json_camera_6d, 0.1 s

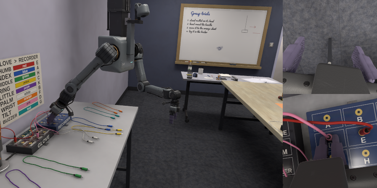R -572 163 1360, -61 74 29, 11 -28 95, 11. L 256 209 1751, -5 96 29, -41 24 -88, 94. Base. Camera 1436, 5 -96 -29
{"right": {"position": [-0.572, 0.163, 1.360], "rotation": [-0.786, -0.612, -0.088, 0.110, -0.278, 0.954], "gripper": 0.011}, "left": {"position": [0.256, 0.209, 1.751], "rotation": [0.913, 0.159, -0.376, -0.405, 0.244, -0.881], "gripper": 0.094}, "base": [0.000, 0.000, 0.000]}

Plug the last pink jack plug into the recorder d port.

{"right": {"position": [-0.570, 0.165, 1.361], "rotation": [-0.791, -0.605, -0.085, 0.111, -0.280, 0.954], "gripper": 0.023}, "left": {"position": [0.257, 0.208, 1.752], "rotation": [0.913, 0.158, -0.376, -0.405, 0.245, -0.881], "gripper": 0.094}, "base": [0.000, 0.000, 0.000]}
